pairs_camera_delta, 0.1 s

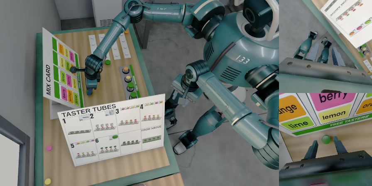R -269 -25 1011, -33 52 79, -23 -85 46, 51. L 171 31 812, -9 50 86, -76 -60 26, 42. Base. Camera 945, 9 -50 -86

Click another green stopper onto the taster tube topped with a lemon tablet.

R: position x=-2 y=+11 z=+19 rotation rx=+0.0 ry=-0.1 rz=+0.0 | L: position x=+0 y=+0 z=+0 | base forward=+0 left=+0 turn_left=+0.0
